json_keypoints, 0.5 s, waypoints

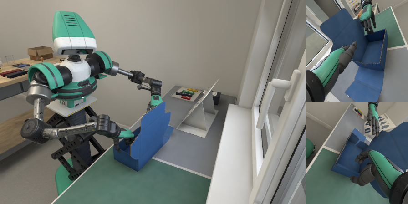R 551 -196 108, 2 6 -100, 17 98 6, 52, tips 15 16 124, 24 83 125, 6 83 125, -10 41 62, -22 39 57. L 555 85 129, 9 -24 -97, -55 80 -25, 28, tips 55 -104 74, 27 -140 101, 4 -154 102, -17 -145 97, -40 -123 85. Base. Camera 1005 -782 710, -42 80 -44, 88 48 3
{"right": {"points": [547.8, -202.9, 227.9, 544.5, -231.2, 106.0, 557.0, -160.4, 110.4], "thumb": [14.7, 15.9, 124.0], "index": [23.7, 83.3, 125.2], "middle": [5.8, 82.5, 124.9], "ring": [-10.0, 41.2, 61.7], "little": [-21.7, 39.3, 56.6]}, "left": {"points": [544.6, 113.3, 245.1, 541.6, 103.7, 123.1, 568.2, 65.3, 135.0], "thumb": [55.0, -103.7, 74.0], "index": [26.6, -140.4, 100.8], "middle": [4.3, -153.5, 101.8], "ring": [-17.4, -145.0, 97.1], "little": [-40.1, -122.6, 85.2]}, "base": [0.0, 0.0, 0.000]}

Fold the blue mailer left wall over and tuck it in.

{"right": {"points": [546.7, -179.1, 240.6, 537.6, -209.1, 119.3, 561.4, -140.7, 122.2], "thumb": [14.8, 14.0, 124.7], "index": [23.8, 79.7, 125.6], "middle": [5.8, 80.5, 124.9], "ring": [-9.9, 41.2, 65.3], "little": [-21.7, 39.3, 58.6]}, "left": {"points": [545.8, 112.9, 243.6, 542.5, 103.4, 121.6, 568.9, 65.1, 133.3], "thumb": [54.5, -103.9, 74.1], "index": [26.3, -143.3, 97.0], "middle": [4.4, -152.9, 101.5], "ring": [-17.3, -145.1, 97.0], "little": [-40.0, -123.5, 85.2]}, "base": [0.0, 0.1, 0.001]}
